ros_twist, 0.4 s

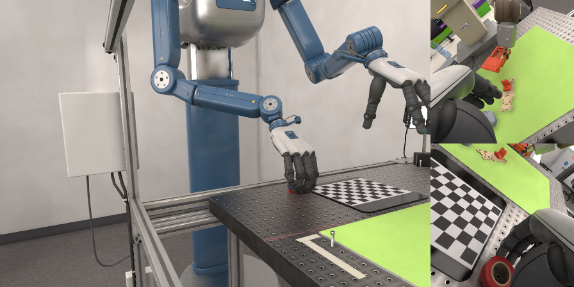R 519 35 928, 0 0 -100, 100 0 0, 54, tips 21 29 176, 30 104 178, 5 104 178, -18 98 173, -39 101 155. L 717 198 1126, 0 0 -100, -100 0 0, 136, tips 21 15 175, 30 -148 177, 6 -149 178, -18 -150 173, -40 -147 146. Camera 1257 -562 1209, -91 38 -14, 39 92 -4

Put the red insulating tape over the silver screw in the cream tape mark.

right_twist: {linear: {x: 0.119, y: -0.061, z: 0.116}, angular: {x: 0.02, y: 0.00, z: 0.00}}
right_gripper: {position: 0.039}
right_thumb: {thumb_x: 0.000, thumb_y: 0.000, thumb_z: 0.000}
right_index: {index_x: 0.000, index_y: 0.000, index_z: 0.000}
right_middle: {middle_x: 0.000, middle_y: 0.000, middle_z: 0.000}
right_ring: {ring_x: 0.000, ring_y: 0.000, ring_z: 0.000}
right_little: {little_x: 0.000, little_y: 0.000, little_z: 0.000}
left_twist: {linear: {x: 0.000, y: 0.000, z: 0.000}, angular: {x: 0.00, y: 0.00, z: 0.00}}
left_gripper: {position: 0.136}
left_thumb: {thumb_x: 0.000, thumb_y: 0.000, thumb_z: 0.000}
left_index: {index_x: 0.000, index_y: 0.000, index_z: 0.000}
left_middle: {middle_x: 0.000, middle_y: 0.000, middle_z: 0.000}
left_ring: {ring_x: 0.000, ring_y: 0.000, ring_z: 0.000}
left_little: {little_x: 0.000, little_y: 0.000, little_z: 0.000}
